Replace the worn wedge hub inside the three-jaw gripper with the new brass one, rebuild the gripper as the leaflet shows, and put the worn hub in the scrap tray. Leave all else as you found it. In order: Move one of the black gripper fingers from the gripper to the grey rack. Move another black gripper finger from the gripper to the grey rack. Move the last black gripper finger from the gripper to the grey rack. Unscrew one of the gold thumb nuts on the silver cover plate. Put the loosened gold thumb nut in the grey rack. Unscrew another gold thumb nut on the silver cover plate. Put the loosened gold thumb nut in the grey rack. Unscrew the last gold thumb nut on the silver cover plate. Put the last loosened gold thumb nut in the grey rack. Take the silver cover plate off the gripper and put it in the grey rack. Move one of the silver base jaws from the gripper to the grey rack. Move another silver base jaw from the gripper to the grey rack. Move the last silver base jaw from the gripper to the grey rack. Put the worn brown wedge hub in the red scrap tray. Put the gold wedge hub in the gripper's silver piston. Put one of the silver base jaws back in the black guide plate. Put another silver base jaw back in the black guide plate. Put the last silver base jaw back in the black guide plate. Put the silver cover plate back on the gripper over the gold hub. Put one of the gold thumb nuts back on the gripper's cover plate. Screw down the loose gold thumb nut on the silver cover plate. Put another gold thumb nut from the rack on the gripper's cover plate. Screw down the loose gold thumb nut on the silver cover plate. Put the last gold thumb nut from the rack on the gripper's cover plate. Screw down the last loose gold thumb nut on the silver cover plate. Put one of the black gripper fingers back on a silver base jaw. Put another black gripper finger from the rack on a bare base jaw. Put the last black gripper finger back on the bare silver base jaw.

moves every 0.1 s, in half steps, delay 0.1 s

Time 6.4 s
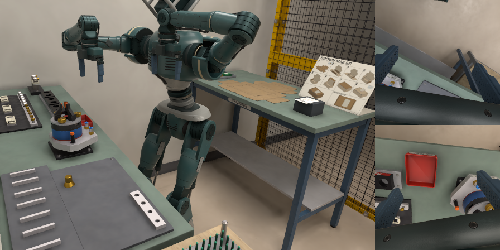C522 R404576552501600498579498439110e365549613 L482568539501600502580500440110e545515498

hold
R500494500 L500494500
R500480500e500482500 L500480500e500482500
R500466500e500464500 L500466500e500464500
R500462500e500458500 L500462500e499458498
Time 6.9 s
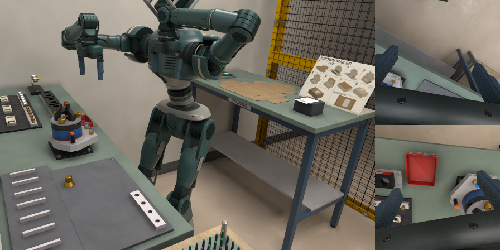C522 R404573552501600498579498439110e365548613 L482565539501600502580500440110e545513498

R500470500e500468500 L500470500e499468498
R500484500e500484500 L500484500e500482500
hold
hold
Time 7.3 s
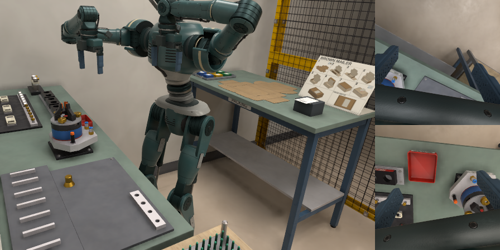C522 R404568552501600498579498439110e365541613 L482560539501600502580500440110e545506498

hold
B500501500
R500500500 B501504500
B503507500
B504510499
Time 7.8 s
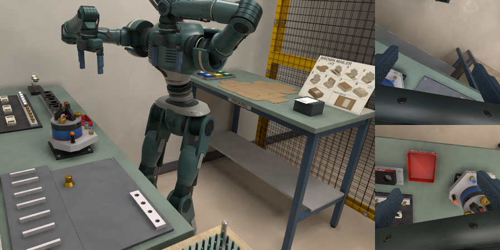C522 R405568552501600498579498439110e365541612 L482560539501600502580500440110e546506497

B505513499
B507516499
B508518499
B508521499
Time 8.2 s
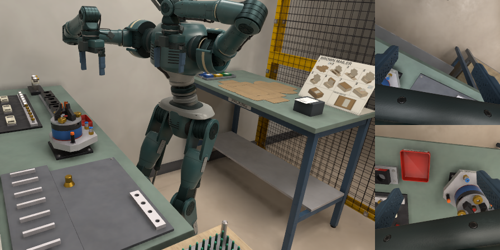C522 R408568546501600498579498439110e368541608 L486559533501600502580500440110e549506492

B509524499
B511526499
B511528498
B512530498
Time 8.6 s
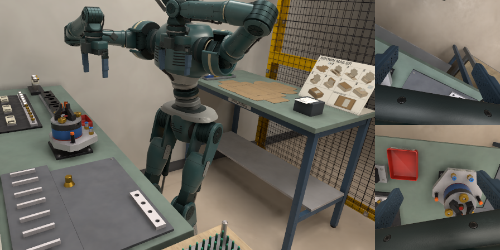C522 R414568536501600498579498438110e374541598 L491560523501600502580500440110e554506482

L500500500 B513532498
B514534499
B514536498
B514537498
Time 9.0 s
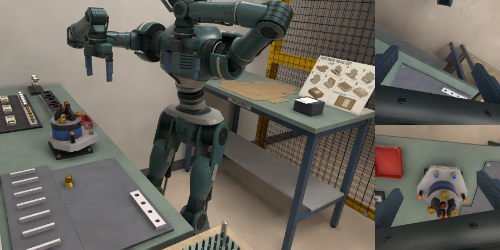C522 R421568523501600498578498438110e381541586 L499560509501600502579500439110e561506469

B515537498
B515538498
B516538498
B516538498
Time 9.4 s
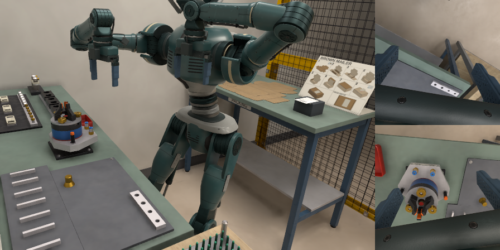C522 R430568508501600498578498437110e390541571 L507560494501600502579500439110e569506453

B516539498
B515539498
B515538498
B515538498
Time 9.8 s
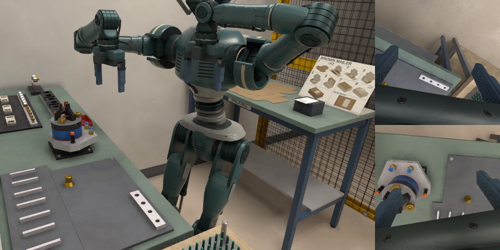C522 R439568493501600498578498437110e399541556 L516560478501600502579500438110e577506437

B515537498
B514535498
B513533498
B512532498
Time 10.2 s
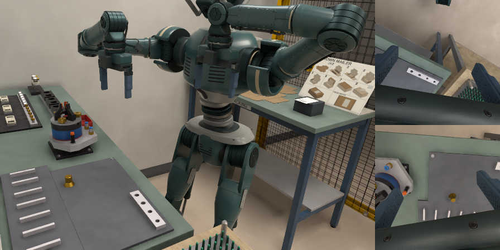C522 R447568478501600499577498437110e408541541 L524560463501600502578501438110e585506421

B512531498
B512528499
B511526499
B509524499
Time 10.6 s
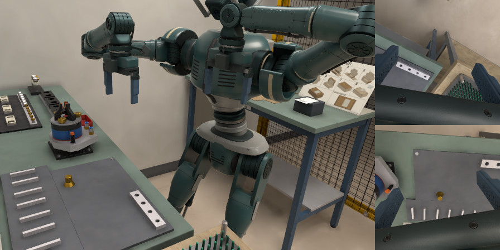C522 R453568467501600499577498436110e415541529 L530560452501600502578501437110e592506408

B508521499
B507518499
B507516499
B506513499
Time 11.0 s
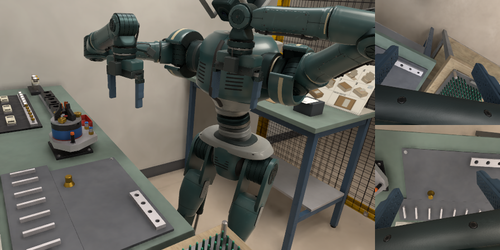C522 R458568458501600499577498436110e420541521 L535560442501600502578501437110e596506399

B504510499
B502507500
B501504500
hold
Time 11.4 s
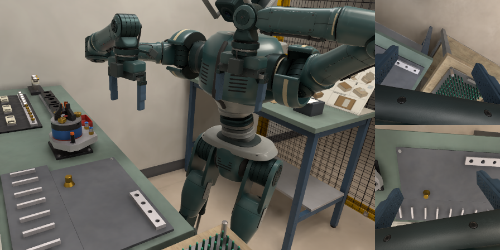C522 R460568454501600498577498436110e423541517 L537560438501600502578500437110e598506394

hold
hold
hold
hold
R474502519500516500460e493486537 L511500490
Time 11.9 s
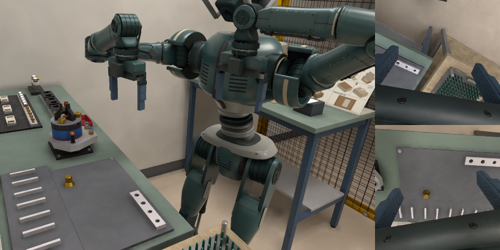C522 R460568454501600498577498436110e423541516 L537560438501600502578500437110e599506394

R445502542500532500460e489468579 L524500480
R428502557500542500460e491464602 L534500475
R418502564500548500460e498480606 L541500469
R411500565500552500460e504494596 L543500464
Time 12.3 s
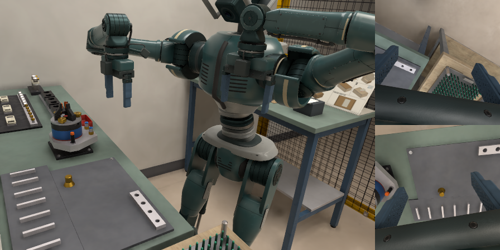C522 R449569462500600498562498421091e421536531 L541560435501600502578501437110e605510394

R409500564500556500460 L543502461
R408502562500558500460 L544502463
R409502564500558500467 L546500462
R411502563501558502500 L545500460
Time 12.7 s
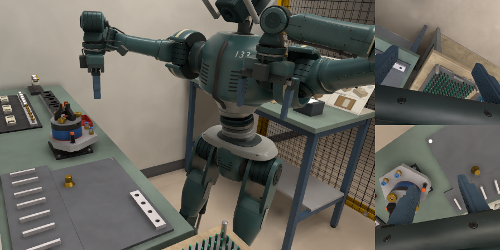C522 R428569476500600498524498403055e423537550 L551560426501600502578501437110e619518395

R411504563501556502500 L543500461
R413514564501552502500 L541500465
R420526561500550500500 L536500469
R443536543500544500500 L528498475
